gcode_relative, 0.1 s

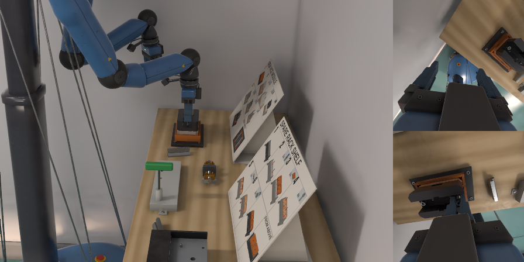R 443 112 959, 0 0 -100, 1 -100 0, 12. L 294 334 1051, 11 6 -99, 47 -88 0, 94. Base. Camera 499 -1695 1700, -1 92 -40, 100 3 4

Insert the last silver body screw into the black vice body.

T1 G91 G1 X-0.1 Y-0.3 Z-2.2 A0.0 B0.0 C0.0 S0.0
